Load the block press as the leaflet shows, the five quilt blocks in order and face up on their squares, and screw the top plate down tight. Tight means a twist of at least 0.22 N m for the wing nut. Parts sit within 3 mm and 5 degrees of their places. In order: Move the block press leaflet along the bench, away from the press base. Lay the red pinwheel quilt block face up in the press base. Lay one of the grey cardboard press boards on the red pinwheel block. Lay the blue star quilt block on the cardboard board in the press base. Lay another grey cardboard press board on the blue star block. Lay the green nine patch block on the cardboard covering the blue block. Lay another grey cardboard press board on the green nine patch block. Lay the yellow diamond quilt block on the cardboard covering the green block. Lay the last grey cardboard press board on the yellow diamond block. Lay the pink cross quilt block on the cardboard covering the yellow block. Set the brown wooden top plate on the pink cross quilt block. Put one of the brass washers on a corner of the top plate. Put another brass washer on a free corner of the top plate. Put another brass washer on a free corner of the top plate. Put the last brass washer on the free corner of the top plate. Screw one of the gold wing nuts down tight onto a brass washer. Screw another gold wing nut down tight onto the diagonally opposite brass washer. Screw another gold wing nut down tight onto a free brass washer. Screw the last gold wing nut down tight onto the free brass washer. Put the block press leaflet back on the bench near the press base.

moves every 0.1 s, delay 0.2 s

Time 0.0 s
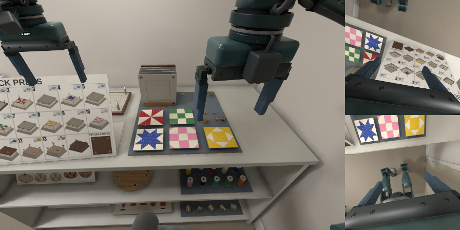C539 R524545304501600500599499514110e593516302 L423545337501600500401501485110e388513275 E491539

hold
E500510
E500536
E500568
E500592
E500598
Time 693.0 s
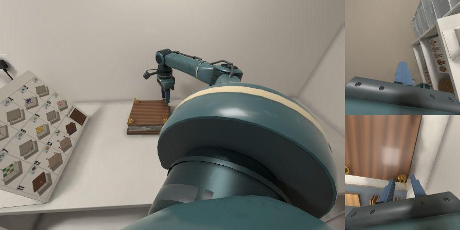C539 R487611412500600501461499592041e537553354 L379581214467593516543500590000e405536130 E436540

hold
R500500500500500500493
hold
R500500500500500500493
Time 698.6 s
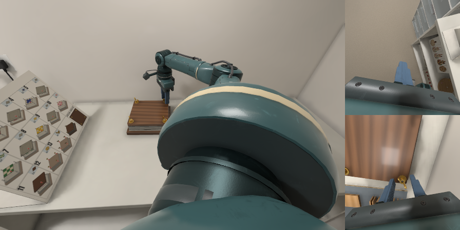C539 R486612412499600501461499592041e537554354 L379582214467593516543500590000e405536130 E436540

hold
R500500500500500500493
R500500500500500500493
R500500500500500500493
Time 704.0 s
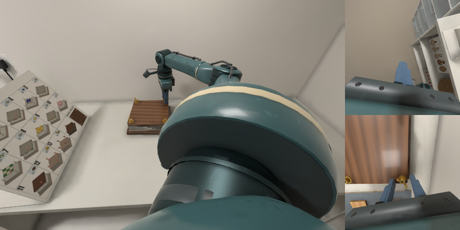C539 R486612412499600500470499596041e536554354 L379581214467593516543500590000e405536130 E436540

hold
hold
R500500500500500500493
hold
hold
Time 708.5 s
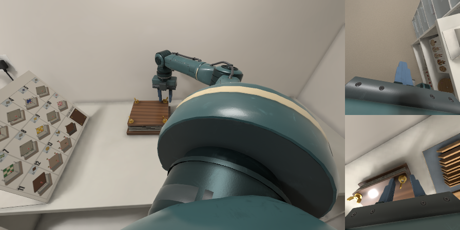C539 R488612411501600500600499493041e537554354 L379582214467593516543500590000e405536130 E436540

R500499501501447500500
R500500501500448500500
R500500500500447500500
R499500500500447500500
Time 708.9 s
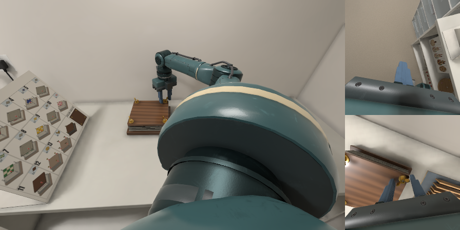C539 R488612412501600501576499565041e537554354 L379582214467593516543500590000e405536130 E436540

R500500500500447500500
R500501500500448500500
R500500500500447500500
R500499500500459500500
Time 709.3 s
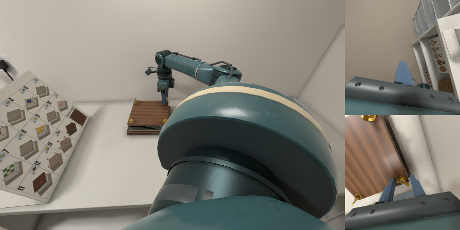C539 R486612412500600500507500600041e536554354 L379582214467593516543500590000e405536130 E436540

R500500500500480500500
hold
hold
hold
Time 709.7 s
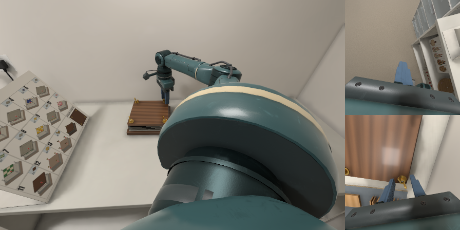C539 R486612412500600500461500592041e536554354 L379582214467593516543500590000e405536130 E436540

R500499500501500500493
hold
hold
R500501500499500500493
hold
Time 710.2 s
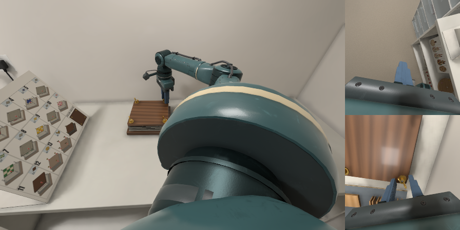C539 R486612412500600501461499592034e536554354 L379582214467593516543500590000e405536130 E436540

R500500500500500500493
hold
R500500500500501500493
R500500500
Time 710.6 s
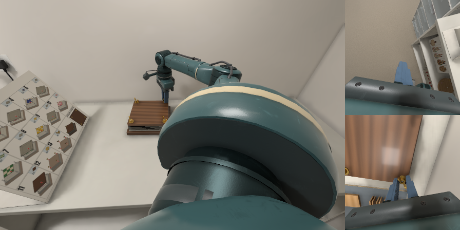C539 R486612412500600501461499592020e536554354 L379582214467593516543500590000e405536130 E436540

R500500500500500500497
R500500500500511500500
R500501501500532500497
R500501500500547500497
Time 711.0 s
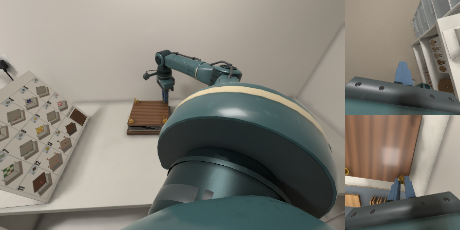C539 R486612412500600501463499593013e536554354 L379582214467593516543500590000e405536130 E436540

R500501500500553500497e502497500
R500500500500553500500
R500500500500553500500
R500500500500553500500
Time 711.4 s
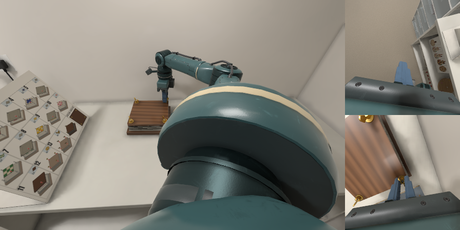C539 R487612412500600501530499595013e536553354 L379582214467593516543500590000e405536130 E436540

R500500500500553500500
R500500500500553500500
R500500499500553500500
R499500499500553500500
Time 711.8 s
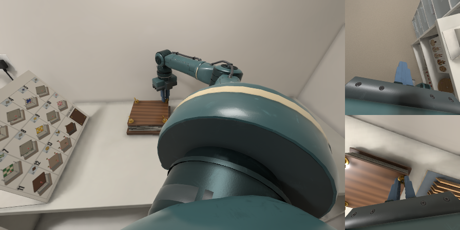C539 R488612412501600500589499546013e537554354 L378582214467593516543500590000e405536130 E436540

R499500499500553500500
R499500500500553500500
R499500500500553500500
R499500500500553501500
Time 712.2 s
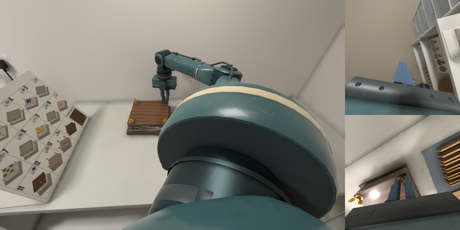C539 R489612411501600500595499470013e536555354 L378582214466593516543500590000e405536130 E436540

R499500500500553501500e500499500
R498500500500541501500
R498500500500520500500
R498500500500505500528
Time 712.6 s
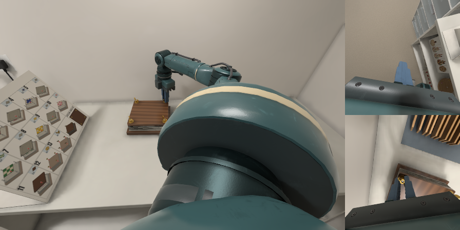C539 R489612410501600499548499412013e536555354 L378582214466593516543500590000e405536130 E436540

hold
R499500500500500501500
hold
hold
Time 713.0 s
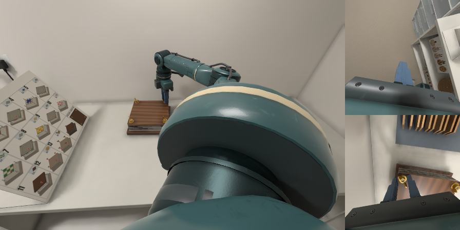C539 R488612410501600499539499408031e536556354 L379582214467593516543500590000e405536130 E436540

hold
R500500500500488500500
R501500500500467500500
R500500500500452500500
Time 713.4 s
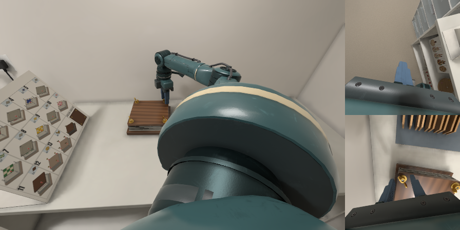C539 R488612410500600499540499408041e536555354 L379582214467593516543500590000e405536130 E436540

R500500500500448500500
R500500500500448500500
R500500500500447500500
R500500500500447500500
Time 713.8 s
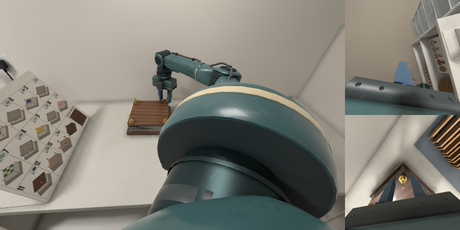C539 R488612411501600499589499455041e536555354 L379582214467593516543500590000e405536130 E436540

R500500500500447500500
R500500500500447500500
R500500500500447500500
R500500500500447500500
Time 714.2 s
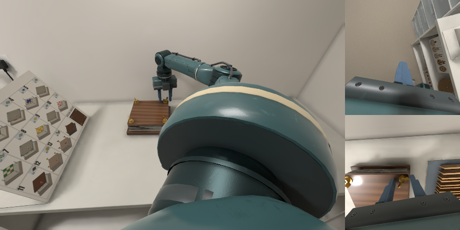C539 R488612412501600500595499531041e536555354 L379582214467593516543500590000e405536130 E436540

R500500500500448500500
R500500500500447500500
R500500500500447500500
R501500500500447500500
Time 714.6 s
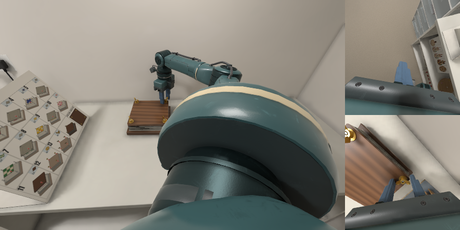C539 R487612412500600500545499589041e536554354 L379582214467593516543500590000e405536130 E436540

R501500500500447500500
R500500500500459500500
R499500500500480500500
hold
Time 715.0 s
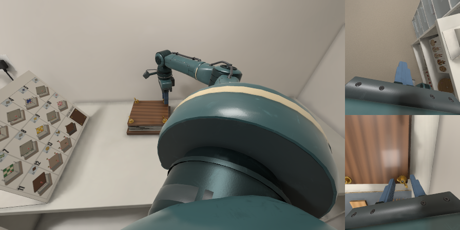C539 R486612412500600500470500595041e536554354 L379582214467593516543500590000e405536130 E436540

hold
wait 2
R500500500500500500493
hold
R500500500500500500493
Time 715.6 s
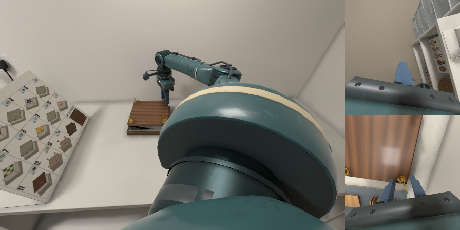C539 R486612412500600500461500592041e536554354 L379582214467593516543500590000e405536130 E436540

hold
R500500500500500500493
hold
R500500500500500500493
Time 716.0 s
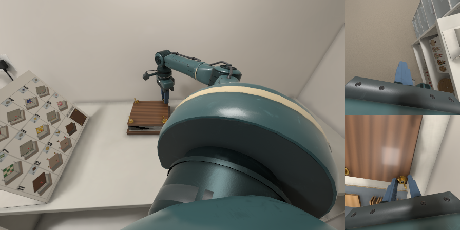C539 R486612412500600500461500592029e536554354 L379582214467593516543500590000e405536130 E436540

hold
R500500500500500500495
hold
hold
